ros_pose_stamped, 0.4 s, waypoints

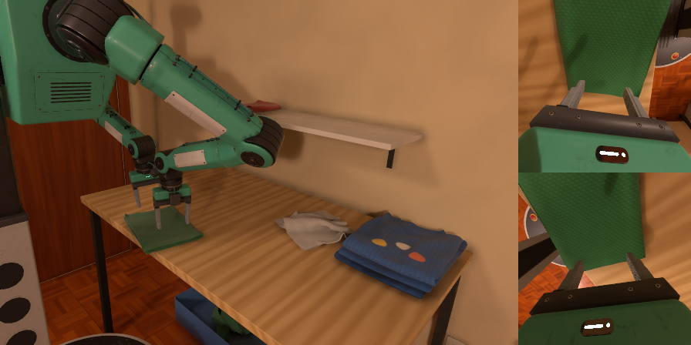R 328 -75 65, 0 -1 -100, 95 -32 1, 82. L 354 110 72, 10 2 -99, -94 32 -9, 74. Base. Camera -225 -965 584, 69 65 -32, 69 -72 4
right_pose: {position: {x: 0.3285, y: -0.0753, z: 0.0650}, orientation: {x: 0.812, y: 0.584, z: -0.001, w: 0.004}}
right_gripper: {position: 0.0817}
left_pose: {position: {x: 0.3543, y: 0.1102, z: 0.0724}, orientation: {x: -0.584, y: 0.810, z: -0.023, w: 0.046}}
left_gripper: {position: 0.0740}
base: {forward: 0.0000, left: 0.0000, turn_left: 0.000}

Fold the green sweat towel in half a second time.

right_pose: {position: {x: 0.3366, y: -0.0841, z: 0.0695}, orientation: {x: 0.853, y: 0.522, z: 0.004, w: 0.000}}
right_gripper: {position: 0.0658}
left_pose: {position: {x: 0.3320, y: 0.1062, z: 0.0903}, orientation: {x: -0.481, y: 0.863, z: -0.067, w: 0.142}}
left_gripper: {position: 0.0580}
base: {forward: 0.0002, left: 0.0000, turn_left: 0.000}
